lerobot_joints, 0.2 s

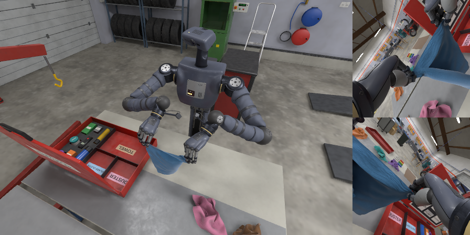R joints 67 27 -58 117 17 -101 52, 583 -99 332, 38 -18 -91, 93 8 37, 0, tips 15 44 123, 21 58 126, 4 54 125, -13 50 122, -28 53 109. L joints 61 40 -48 117 42 -75 26, 584 119 333, 38 -1 -93, -80 51 -33, 0, tips 12 -42 125, 21 -46 124, 2 -54 129, -13 -47 122, -27 -49 109. Torso joints 768. Base. Camera 1011 228 982, -69 -28 -67, -38 92 1
{"right_j1.pos": 66.5, "right_j2.pos": 27.1, "right_j3.pos": -58.4, "right_j4.pos": 116.8, "right_j5.pos": 17.5, "right_j6.pos": -101.1, "right_j7.pos": 52.2, "right_grip.pos": 0, "right_thumb_x.pos": 15.0, "right_thumb_y.pos": 43.8, "right_thumb_z.pos": 122.7, "right_index_x.pos": 21.4, "right_index_y.pos": 57.7, "right_index_z.pos": 125.7, "right_middle_x.pos": 3.7, "right_middle_y.pos": 54.2, "right_middle_z.pos": 124.5, "right_ring_x.pos": -12.6, "right_ring_y.pos": 50.5, "right_ring_z.pos": 121.6, "right_little_x.pos": -27.6, "right_little_y.pos": 52.6, "right_little_z.pos": 109.4, "left_j1.pos": 61.3, "left_j2.pos": 40.4, "left_j3.pos": -47.8, "left_j4.pos": 117.3, "left_j5.pos": 42.0, "left_j6.pos": -74.7, "left_j7.pos": 26.4, "left_grip.pos": 0, "left_thumb_x.pos": 12.2, "left_thumb_y.pos": -42.3, "left_thumb_z.pos": 125.1, "left_index_x.pos": 20.9, "left_index_y.pos": -46.4, "left_index_z.pos": 124.3, "left_middle_x.pos": 2.5, "left_middle_y.pos": -53.5, "left_middle_z.pos": 128.8, "left_ring_x.pos": -12.5, "left_ring_y.pos": -47.1, "left_ring_z.pos": 121.6, "left_little_x.pos": -27.5, "left_little_y.pos": -48.6, "left_little_z.pos": 109.4, "t1.pos": 767.8, "forward.pos": 0.0, "left.pos": 0.0, "turn_left.pos": 0.0}

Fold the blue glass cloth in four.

{"right_j1.pos": 66.5, "right_j2.pos": 27.2, "right_j3.pos": -58.3, "right_j4.pos": 116.8, "right_j5.pos": 17.6, "right_j6.pos": -101.0, "right_j7.pos": 52.2, "right_grip.pos": 0, "right_thumb_x.pos": 17.0, "right_thumb_y.pos": 57.8, "right_thumb_z.pos": 116.6, "right_index_x.pos": 20.4, "right_index_y.pos": 46.4, "right_index_z.pos": 121.5, "right_middle_x.pos": 4.0, "right_middle_y.pos": 51.1, "right_middle_z.pos": 123.6, "right_ring_x.pos": -12.6, "right_ring_y.pos": 50.4, "right_ring_z.pos": 121.6, "right_little_x.pos": -27.5, "right_little_y.pos": 52.5, "right_little_z.pos": 109.4, "left_j1.pos": 61.3, "left_j2.pos": 40.5, "left_j3.pos": -47.7, "left_j4.pos": 117.3, "left_j5.pos": 42.1, "left_j6.pos": -74.7, "left_j7.pos": 26.3, "left_grip.pos": 1, "left_thumb_x.pos": 17.0, "left_thumb_y.pos": -59.6, "left_thumb_z.pos": 119.2, "left_index_x.pos": 20.3, "left_index_y.pos": -39.5, "left_index_z.pos": 121.7, "left_middle_x.pos": 4.6, "left_middle_y.pos": -42.1, "left_middle_z.pos": 123.4, "left_ring_x.pos": -12.5, "left_ring_y.pos": -47.0, "left_ring_z.pos": 121.6, "left_little_x.pos": -27.4, "left_little_y.pos": -48.6, "left_little_z.pos": 109.4, "t1.pos": 767.8, "forward.pos": 0.0, "left.pos": 0.0, "turn_left.pos": 0.0}
